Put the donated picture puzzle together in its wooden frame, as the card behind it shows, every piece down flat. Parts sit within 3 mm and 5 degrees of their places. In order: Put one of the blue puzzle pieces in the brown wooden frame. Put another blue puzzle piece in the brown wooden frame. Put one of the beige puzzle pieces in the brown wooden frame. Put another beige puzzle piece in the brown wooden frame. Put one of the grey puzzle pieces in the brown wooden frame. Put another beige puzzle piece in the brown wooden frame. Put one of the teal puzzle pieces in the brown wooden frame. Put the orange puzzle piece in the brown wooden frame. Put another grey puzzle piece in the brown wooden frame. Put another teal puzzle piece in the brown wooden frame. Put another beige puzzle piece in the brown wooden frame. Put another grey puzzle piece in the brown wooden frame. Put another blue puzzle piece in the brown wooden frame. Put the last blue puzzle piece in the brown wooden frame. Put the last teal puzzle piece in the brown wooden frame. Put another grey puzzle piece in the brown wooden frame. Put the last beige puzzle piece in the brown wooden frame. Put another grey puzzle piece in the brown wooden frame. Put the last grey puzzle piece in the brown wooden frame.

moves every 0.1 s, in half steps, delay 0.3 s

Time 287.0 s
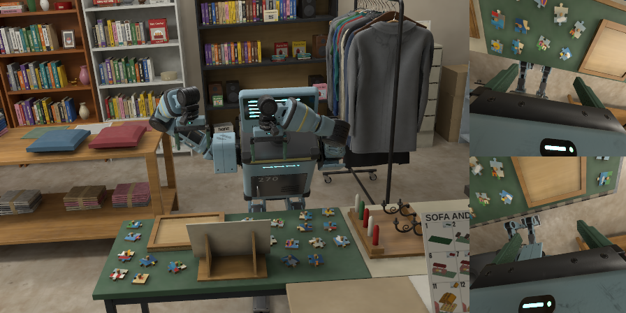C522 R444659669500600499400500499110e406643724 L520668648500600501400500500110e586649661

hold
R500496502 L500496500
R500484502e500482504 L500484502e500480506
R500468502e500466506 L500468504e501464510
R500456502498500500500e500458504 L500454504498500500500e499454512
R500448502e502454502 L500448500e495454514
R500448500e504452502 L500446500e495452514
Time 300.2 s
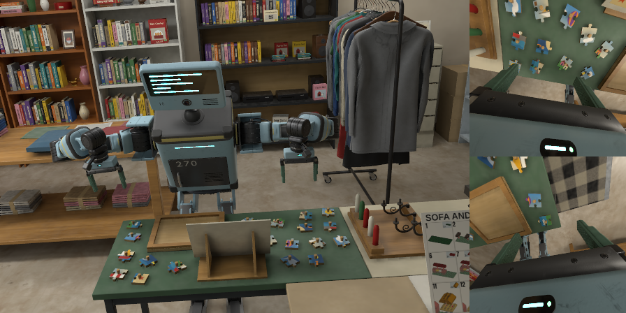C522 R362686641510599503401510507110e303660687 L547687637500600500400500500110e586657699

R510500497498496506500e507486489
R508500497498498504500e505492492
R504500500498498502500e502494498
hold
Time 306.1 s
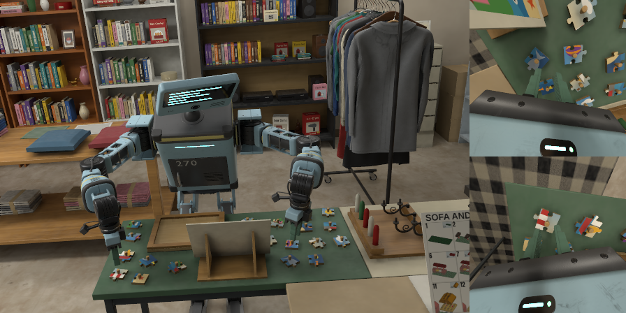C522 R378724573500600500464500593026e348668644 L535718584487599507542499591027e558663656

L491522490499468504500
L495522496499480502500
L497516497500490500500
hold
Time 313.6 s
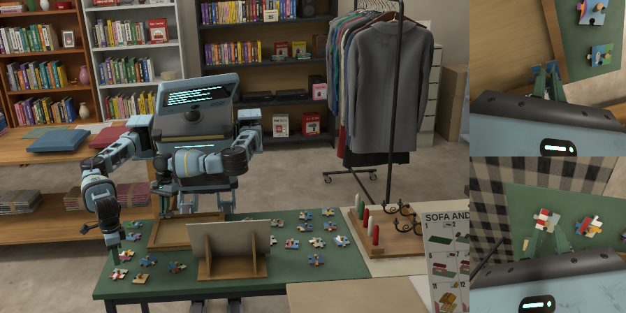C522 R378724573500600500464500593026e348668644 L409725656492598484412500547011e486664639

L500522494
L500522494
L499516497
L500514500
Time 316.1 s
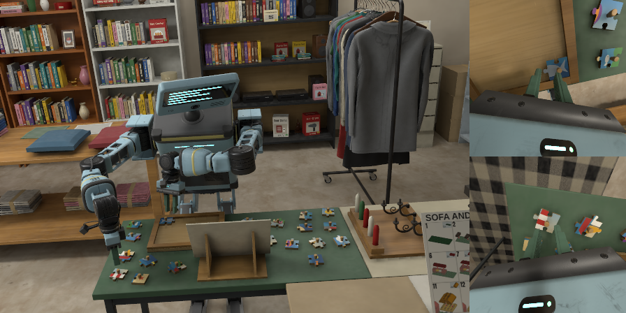C522 R378724573500600500464500593026e348668644 L421723653494599485408500539026e501662637

L624502484505474498500
L624502484504474499500
L626502485504474499500
L624500484505474498500e622498562
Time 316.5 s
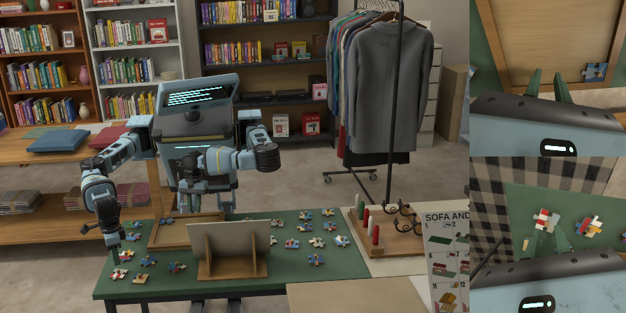C522 R378724573500600500464500593026e348668644 L444722650496599486403500523026e520661639

L624500484505474498500e620494574
L624500484503474499500e614496587
L624500484503476499500e604502596
L625498483503476499500e592502605
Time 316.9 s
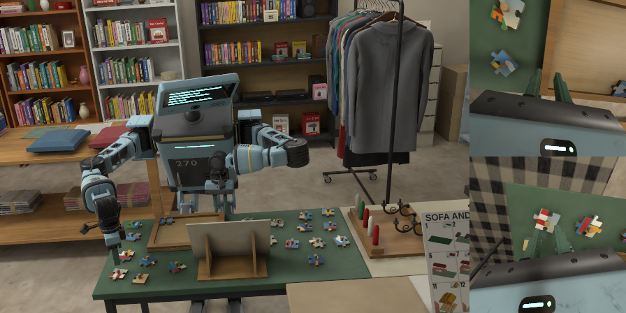C522 R378724573500600500464500593026e348668644 L475722646499599489400500501026e555661654

L625500483504474499500e577504606
L625500483504474499500e565506605
L624502484504474499500e553506601
L624500484503474499500
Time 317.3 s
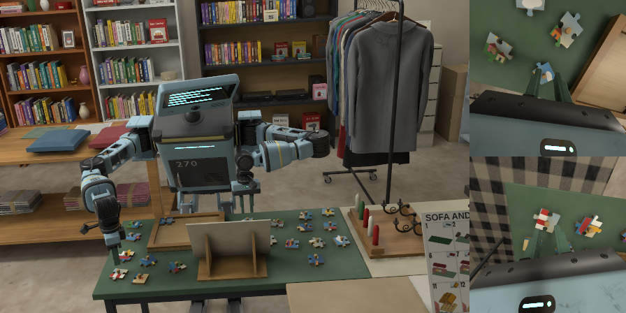C522 R378724573500600500464500593026e348668644 L499722644501600491401499485026e572662670

L624500484503474499500
L625500483503474499500
L625500483504474501500
L624500484504474501500
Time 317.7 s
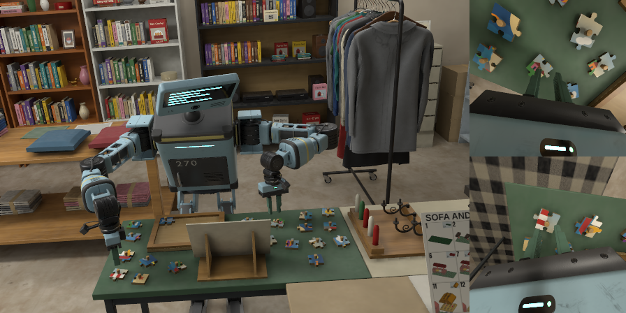C522 R378724573500600500464500593026e348668644 L530723640502600495407500464026e585663697

L618500484503476499500
L609500485503478499500
L591502488502482501500
L571506491502486501500
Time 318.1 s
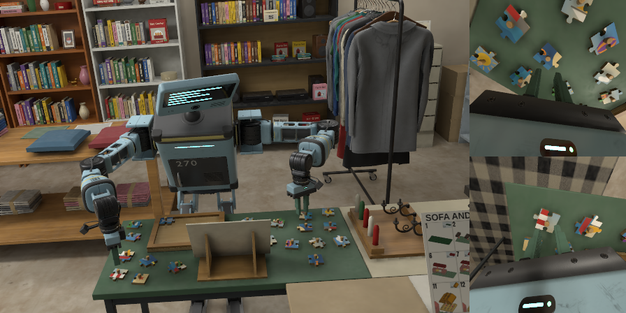C522 R378724573500600500464500593026e348668644 L557722637501600498416499446026e588664709

L547510493502490501500
L525510496
L511506498501498498500
hold
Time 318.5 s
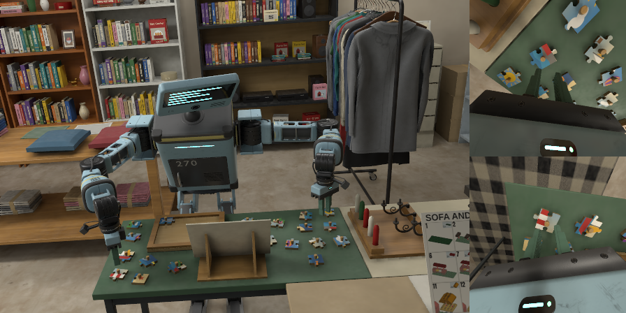C522 R378724573500600500464500593026e348668644 L575723635500600500423500436026e588665710

hold
hold
R501518498 L498518499
R501534498 L498536499
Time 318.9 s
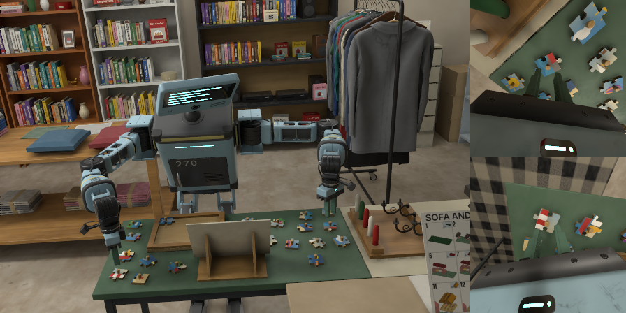C522 R378724573500600500464500593026e348668644 L577724634500600500424500435026e588665710

R500542500 L500544500
R500538500 L500542500
R500532500 L499534502
R500524500 L500524500
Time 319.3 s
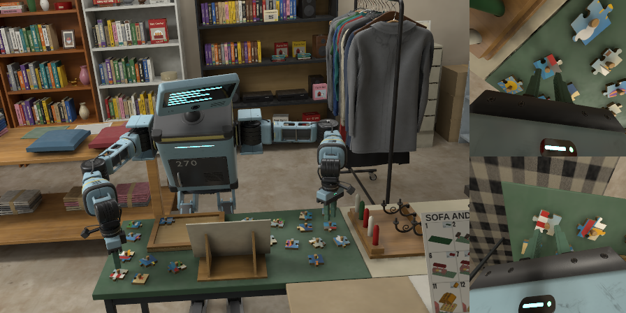C522 R378730573500600500464500593026e349671644 L577731634500600500424501435026e588665709

R500516500 L500516500
R500510500 L500508500
L500504500
L500502500
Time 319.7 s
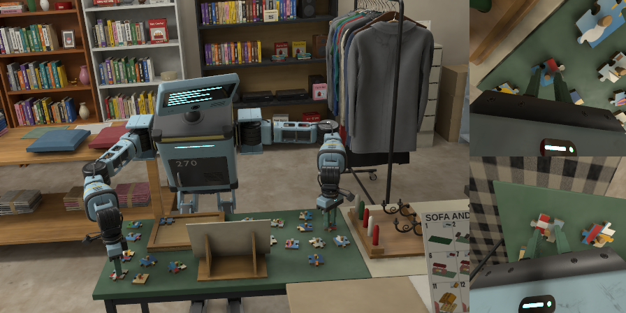C522 R378735573500600500464500593026e350673644 L577736634501600500424501435026e588666708

hold
hold
L500502500500500500474
hold
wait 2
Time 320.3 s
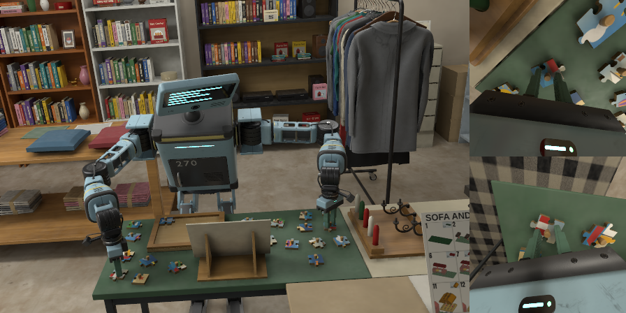C522 R378736573500600500464500593026e350674644 L577737634500600500424500435023e588666708

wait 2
L500492500
L500476500
L492458499
L477446500
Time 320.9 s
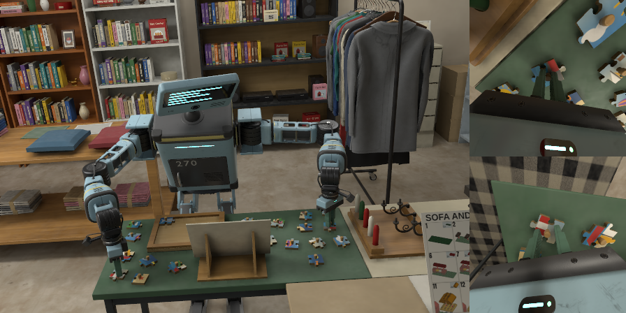C522 R378736573500600500464500593026e350674644 L577736634500600500424500435011e588666709

L453444502500498500500
L427450504
L403464504502498501500
Re500498500 L387484507501496503500e494490464
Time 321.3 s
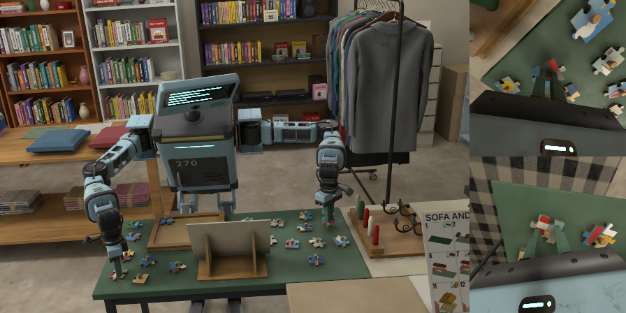C522 R378736573500600500464500593026e350674644 L574727634501600500424500435011e588665709

L377498507
L375500505499496502500
L375502507
L375500507500498500500
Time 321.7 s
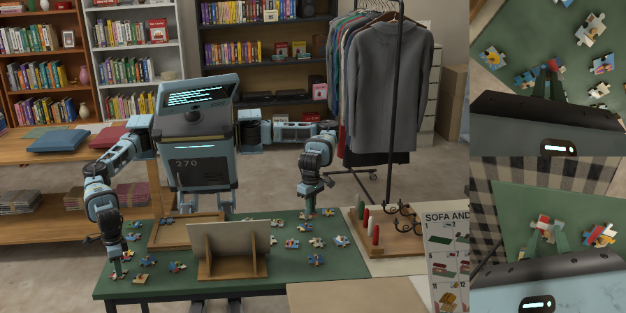C522 R378736573500600500464500593026e350673644 L552721635500600500426500433011e587663702

L374500509500498500500e465492413
L377500507499496502500e455488410
L377500507e446490407
L377500507501496503500e434494405
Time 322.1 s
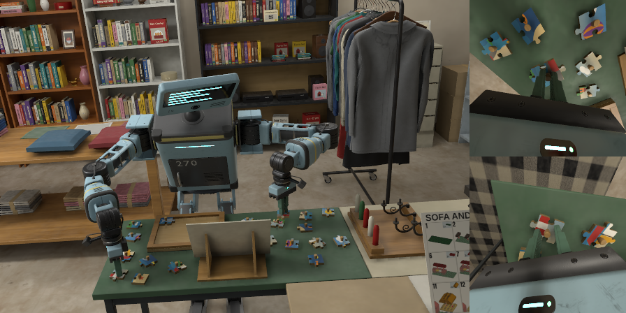C522 R378736573500600500464500593026e350673644 L524721637501600500427501431011e581662685

L377500507e423492405
L375500507500496500500
L377500507500496500500
L375498507
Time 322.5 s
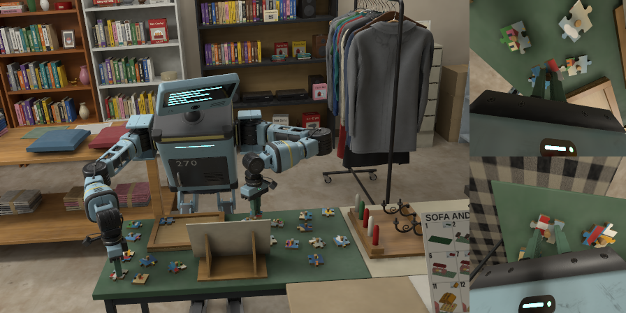C522 R378736573500600500464500593026e350673644 L497721638500600500429500429011e566660664

L375500507499498502500e386496432
L377500507499496502500e382494444
L377500505e383500454
L377502505499498502500e381506464
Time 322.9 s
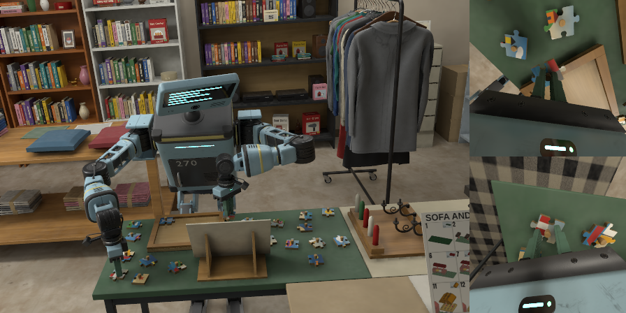C522 R378736573500600500464500593026e350673644 L470721640501600500431501428011e542660646

L375500505499496502500e375502475
L375498507
L381500507499498502500
L392500504499498502500
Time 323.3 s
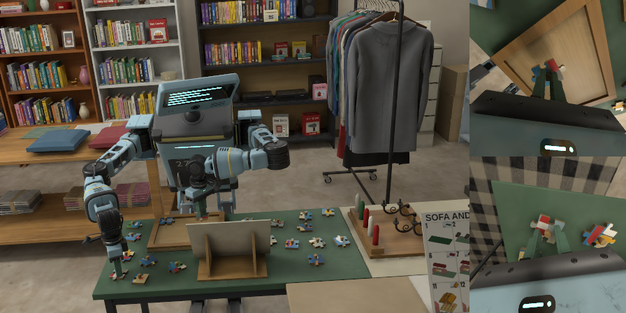C522 R378736573500600500464500593026e350673644 L443721641501600500433501426011e516660638

L410504502499498502500
L432514501
L455522501
L475522500498498499500
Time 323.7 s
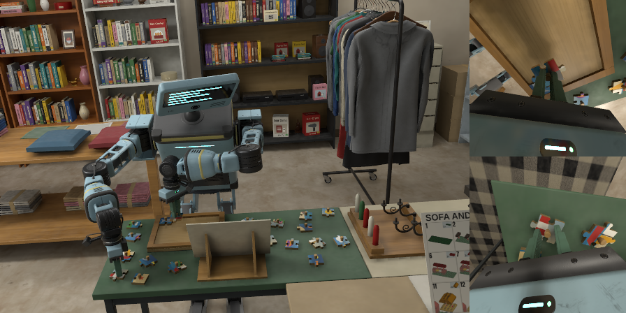C522 R378736573500600500464500593026e350673644 L418721642500600500434501425011e492661638

L488514498
L496506499
hold
hold
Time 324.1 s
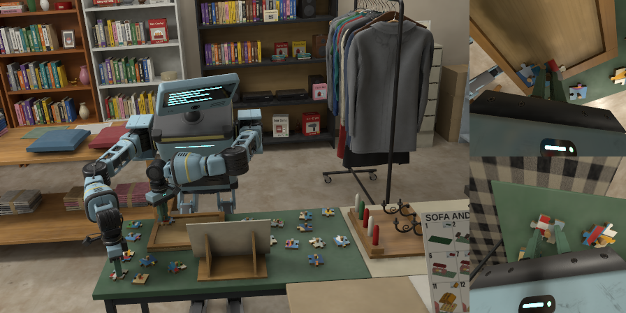C522 R378736573500600500464500593026e350673644 L409725643501600500435500424011e485664640

hold
L502510501502498501500
L504520501502496501500
L502522501
L500518500
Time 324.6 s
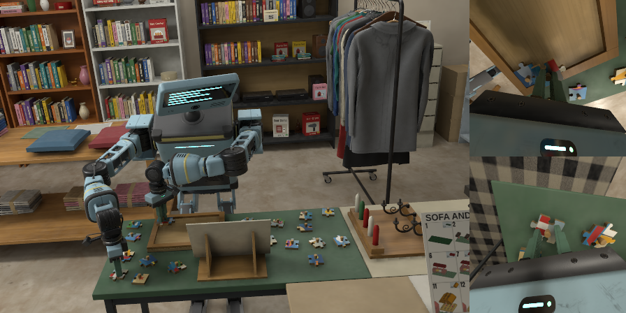C522 R378736573500600500464500593026e350673644 L409726643500600500435500424011e485664639

L500514500
L500512500
L500512500
L500512500
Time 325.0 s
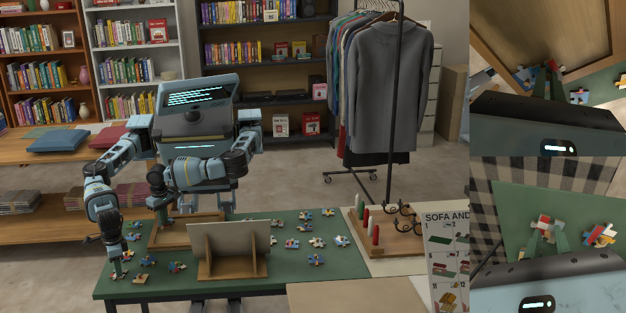C522 R378736573500600500464500593026e350673644 L409730643500600501436501423011e486667639

L500510500
L499506502
hold
L500502500
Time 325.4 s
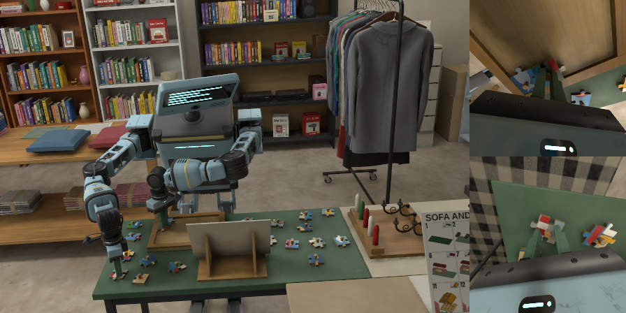C522 R378736573500600500464500593026e350673644 L409733643500600501436501423011e485668640

hold
hold
R500500500500500500474 L500502500500498500515
hold
hold
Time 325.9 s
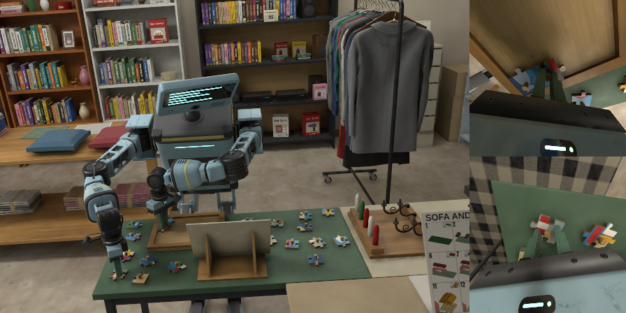C522 R378736573500600500464500593026e350673644 L409733643500600500436501423011e485668640

hold
R500492500 L500492500
R500476500 L500476500
R503456503500496500500 L510458497
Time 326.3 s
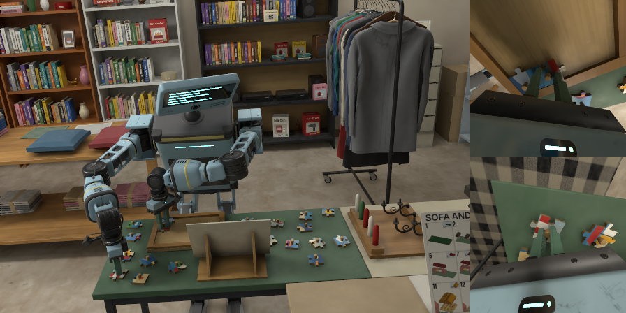C522 R378736573500600500464500593011e350673644 L409733643500600500437501422025e485668640

R508444513500488500500 L525448494
R514444526500476500500 L550456486
R521450541500462500500 L576478478
R529464555503450499500 L599496471e596488492
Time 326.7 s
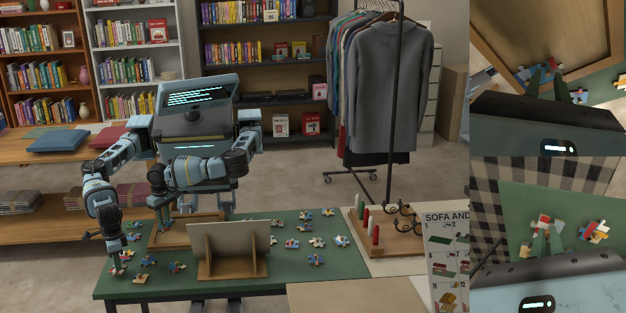C522 R379728574500600500460500592011e347669645 L412725642500600500437500422026e488664639

R536482566503440499500 L618500467
R538496573503436499500 L629500465
R538502573500436500500 L631502466
R538502573500434500500 L629502465
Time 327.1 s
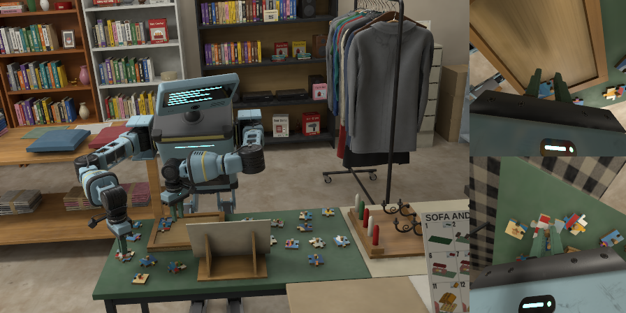C522 R384720583500600500435500576011e342666647 L429722637500600500437500422026e502662637

R538502573503434499500 L629500465
R540500573503434499500 L632500464e613494546
R538500573503434499500 L632500464e606494554
R538500573502434501500 L630500463e595500557
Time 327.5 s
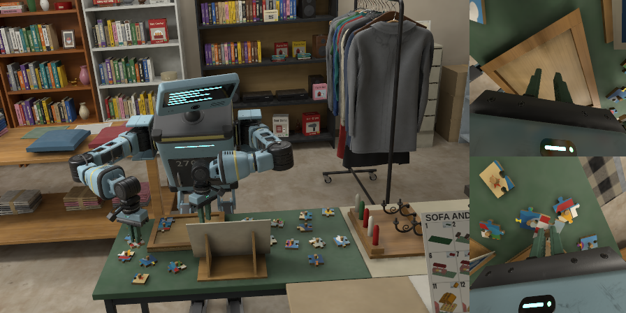C522 R393720601500600499405500531011e334666651 L461723629500600500437500422026e536662643

R538500573502436501500 L630500463e585502560
R537502570503438499500 L625500465e574502560
R534496561501444498500 L613496468e559498555
R528508552501452498500 L594504474e542504542
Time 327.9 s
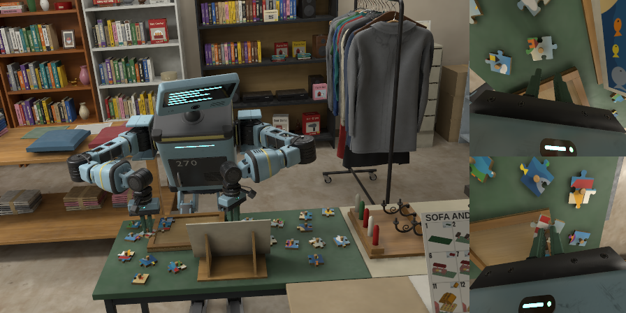C522 R400720615499600500401499487011e333666652 L486723622499600501437500422026e553661652

R520518541500464500500 L572508481e529504532
R513522528500476500500 L548508485
R509522516502486501500 L529510491
R504518508502494501500 L514508496
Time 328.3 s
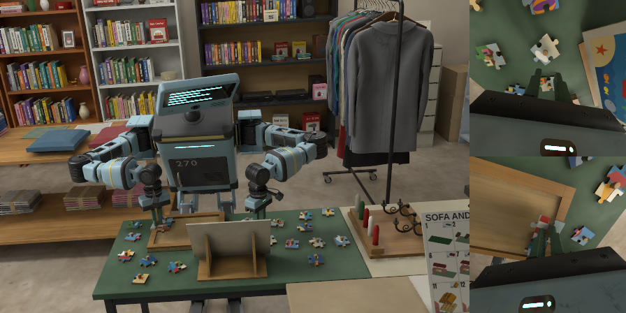C522 R407722629500600500415500448011e334668652 L510723616499600501437500422026e568662666

hold
hold
hold
hold
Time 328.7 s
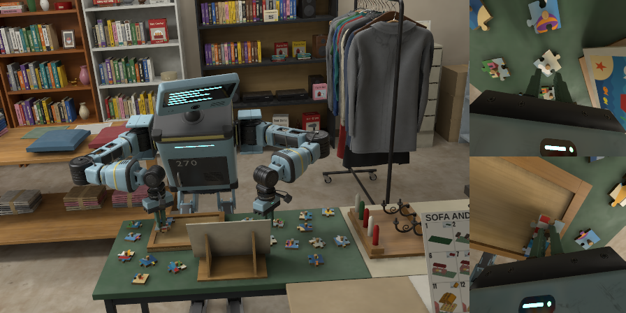C522 R409725631499600500418500442011e335669651 L514725614500600501437500422026e569662667

R501510498 L498518499
R501520496498502499500 L498536499
R501522496 L500544500
R501518498 L501540498498500499500
R500514500 L500534500
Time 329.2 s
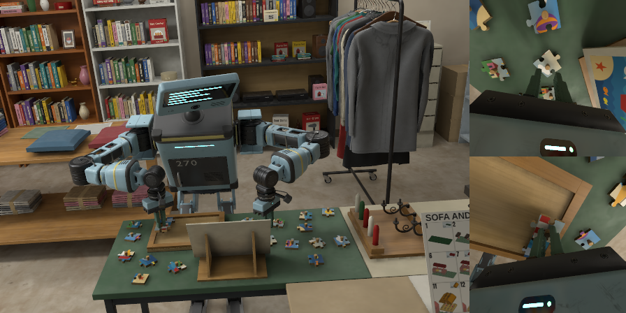C522 R409727631499600500418500442011e335670651 L514727614500600501437500422026e569664667

R500512500 L500524500
R500512500 L500514500
R500512500 L500508500
R499510502500498500500
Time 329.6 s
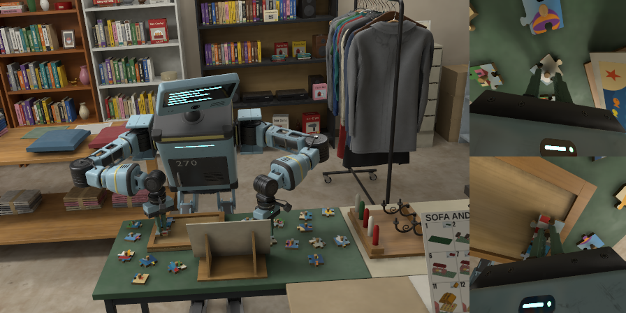C522 R409730630500600499418499443011e335672651 L514735614500600500437500422026e569667666

R499506502
hold
R500502500
hold
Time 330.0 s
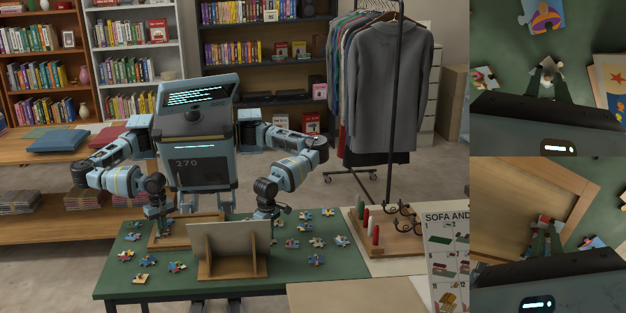C522 R409733630500600499418499442011e335673652 L514737614500600500437500422026e569668666

hold
R500502500500500500515 L500502500500500500475
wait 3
R501492498 L500492500
R501476498 L500476500
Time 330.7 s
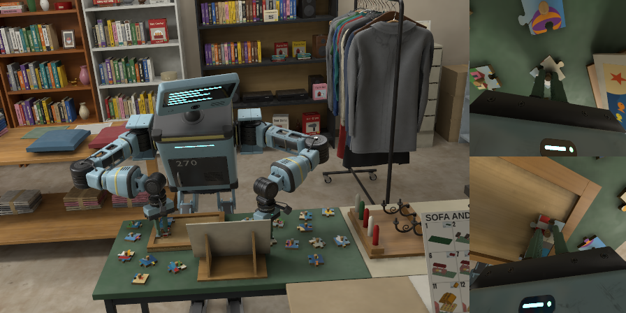C522 R409733630500600499418499442026e335673652 L514737614500600500437500422011e569668666

R494458500500502500500 L496458501500496500500
R480446502500506500500 L487446502500488500500
R461436501500514500500 L471444505500474500500e489472488
R441426505500520500500 L455448507500460500500
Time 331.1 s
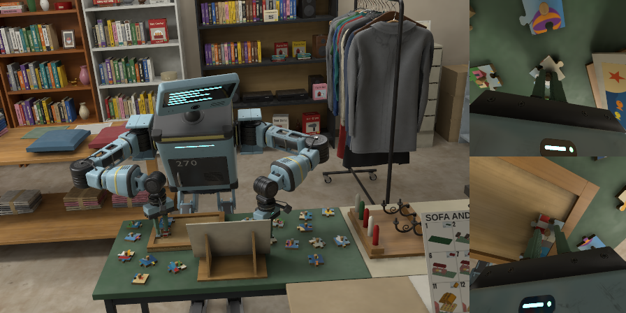C522 R409729630500600499418499442026e334671652 L514733614500600500437500422011e569666667

R424420505500526500500e441452547 L441464511500448500500
R411418507502530501500 L432484512500438500500
R408418508502530501500 L428498513499434502500
R413418505500528500500 L425502514501432503500
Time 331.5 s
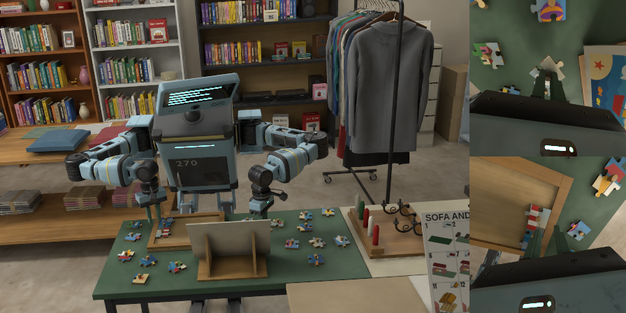C522 R399714631500600499412499452026e324663659 L507722616500600500457500410011e565661663

R428426504500524500500 L425500514501432503500
R446440504502520501500 L425500514500432500500e450494461
R463462502502514501500e484486522 L426500512500432500500e446492462
R478482501 L426498512500432500500e448492467
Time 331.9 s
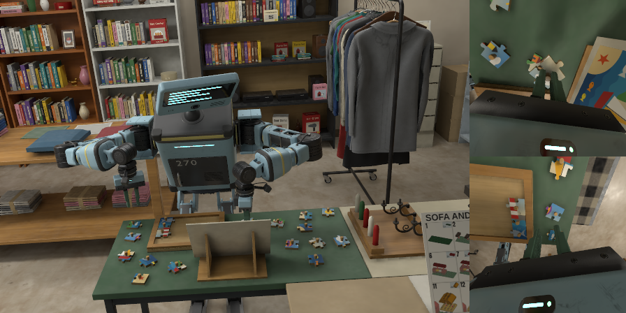C522 R380697633500600499404500473026e313656672 L491721618500600500505500400011e556661655

R492494499500502500500 L428498513499432502500
R498502499 L427504515499430502500
L425502514500430500500
L426498512500432500500
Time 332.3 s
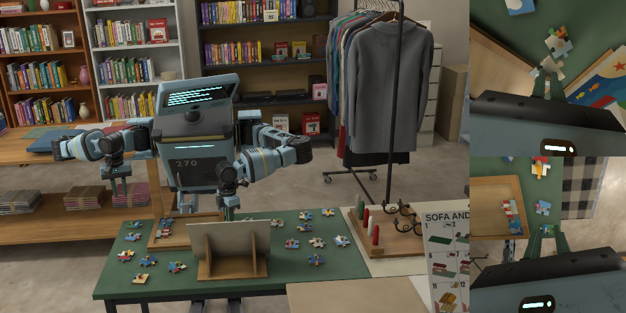C522 R373689633500600500402500481026e310654675 L474721621500600500553500415011e545660647

L426498512499432502500e434492477
L427500515499432502500
L427500515500432500500
L425500514500430500500
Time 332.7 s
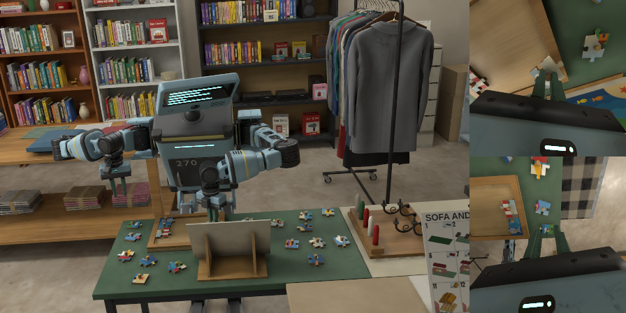C522 R372690633500600500402500481026e310654675 L460721624500600500585500447011e534660642

L426500512500430500500
L425500514499432502500
L430500513499436502500
L437500512500440500500
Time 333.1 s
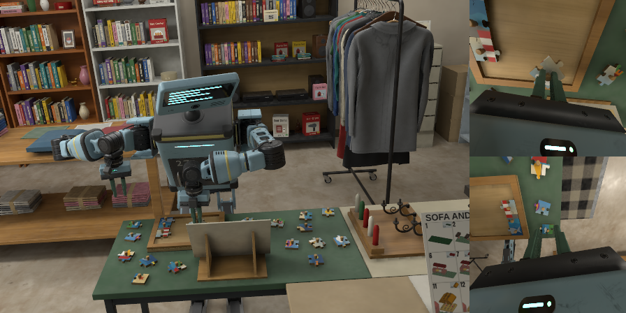C522 R373690633500600500402500481026e310654675 L444721627500600500600500496011e520659639

L446506509500450500500e445498500
L459516509499462502500e460500501
L473520505499474502500
L485518501499484502500
